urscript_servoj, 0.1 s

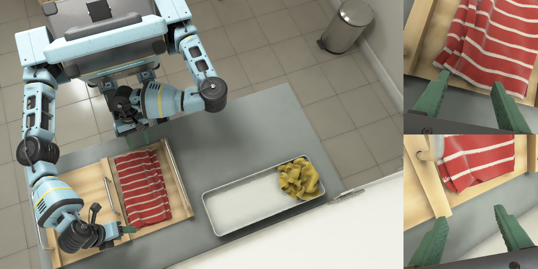R joints 113 19 -70 39 -81 84 20, 706 -160 99, 10 50 -86, -1 87 50, 60. L joints 122 8 -93 123 65 -96 119, 400 -27 77, 51 -2 -86, 6 -100 6, 54. Torso joints 409. Base. Camera 828 28 1205, -32 16 -94, 35 94 4
servoj([1.9646, 0.3256, -1.2144, 0.6784, -1.4115, 1.4585, 0.3474]) # right
rq_move(117) # right
servoj([2.1313, 0.1402, -1.6282, 2.1465, 1.1377, -1.6819, 2.0736]) # left
rq_move(129) # left
set_torso([0.409])
set_base([0.000, 0.000, 0.0000])

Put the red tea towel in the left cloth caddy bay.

servoj([1.9641, 0.3257, -1.2147, 0.6792, -1.4117, 1.4583, 0.3482]) # right
servoj([2.1247, 0.1479, -1.6052, 2.1304, 1.1759, -1.6729, 2.0528]) # left
set_base([0.000, 0.000, -0.0001])
